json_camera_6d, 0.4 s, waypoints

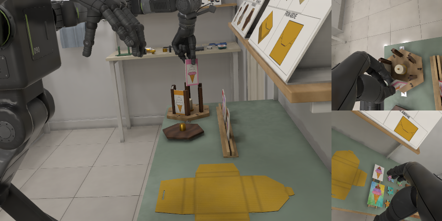R -102 -118 697, 9 95 31, 94 2 -34, 96, tips 15 -12 123, 21 106 124, 4 106 125, -13 107 122, -28 104 102. L 98 -185 1365, 22 98 3, 38 -5 -93, 0, tips 15 -35 126, 21 -48 121, 4 -48 118, -9 -38 59, -21 -38 54. Camera 1259, -9 -95 -31
{"right": {"position": [-0.102, -0.118, 0.697], "rotation": [0.328, -0.323, 0.888, 0.940, 0.020, -0.340], "gripper": 0.096, "thumb": [0.015, -0.012, 0.123], "index": [0.021, 0.106, 0.124], "middle": [0.004, 0.106, 0.125], "ring": [-0.013, 0.107, 0.122], "little": [-0.028, 0.104, 0.102]}, "left": {"position": [0.098, -0.185, 1.365], "rotation": [0.902, -0.210, 0.378, 0.375, -0.055, -0.925], "gripper": 0.000, "thumb": [0.015, -0.035, 0.126], "index": [0.021, -0.048, 0.121], "middle": [0.004, -0.048, 0.118], "ring": [-0.009, -0.038, 0.059], "little": [-0.021, -0.038, 0.054]}}

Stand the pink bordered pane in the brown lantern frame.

{"right": {"position": [-0.102, -0.117, 0.697], "rotation": [0.328, -0.324, 0.888, 0.940, 0.021, -0.340], "gripper": 0.096, "thumb": [0.015, -0.012, 0.123], "index": [0.021, 0.106, 0.124], "middle": [0.004, 0.106, 0.125], "ring": [-0.013, 0.107, 0.122], "little": [-0.028, 0.104, 0.102]}, "left": {"position": [0.098, -0.183, 1.365], "rotation": [0.908, -0.219, 0.358, 0.361, -0.027, -0.932], "gripper": 0.000, "thumb": [0.015, -0.052, 0.120], "index": [0.020, -0.043, 0.118], "middle": [0.005, -0.043, 0.116], "ring": [-0.010, -0.038, 0.059], "little": [-0.021, -0.038, 0.055]}}
